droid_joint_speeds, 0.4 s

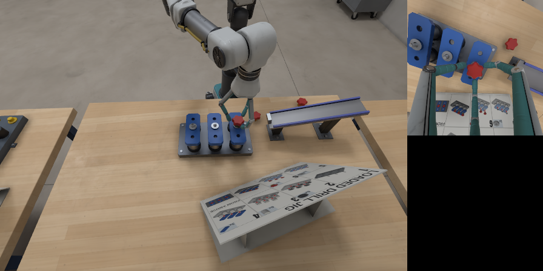R joints 83 34 -77 50 -101 92 127, 695 -276 140, 0 0 -100, 39 92 0, 50, tips 0 -31 199, 26 16 199, -28 15 199. Torso joints 428. Base. Camera 1067 -494 679, -53 12 -84, 26 96 -3

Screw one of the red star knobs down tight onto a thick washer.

[0.02, 0.00, -0.06, 0.00, 0.04, -0.02, -2.16, 0.69, 0.000, 0.000, 0.000, 0.000, 0.000, 0.000, 0.000, 0.000, 0.000, 0.000, 0.000, 0.000, 0.000]
